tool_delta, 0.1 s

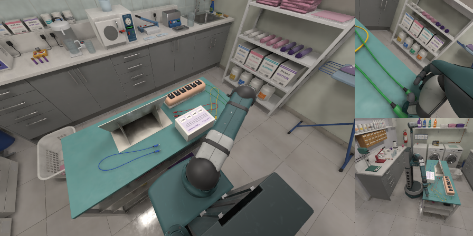R 478 799 733, -11 99 11, 72 0 70, 13, tips 18 27 106, 18 66 107, 6 44 75. Base. Head -31 53. Camera 812, 0 80 60, 100 0 0

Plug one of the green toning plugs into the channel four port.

R502502512500500499499t500500499i500500500m500500500 B500500500
